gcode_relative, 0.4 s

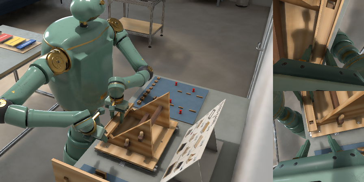R 325 -290 144, -4 50 -86, 100 8 0, 60. L 288 -84 86, 0 0 -100, -100 -7 0, 41. Base. Camera 914 -1027 1037, -40 72 -56, 87 49 2

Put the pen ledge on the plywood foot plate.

T2 G91 G1 X0.2 Y0.8 Z-5.0 A0.0 B0.0 C0.0 S1.5
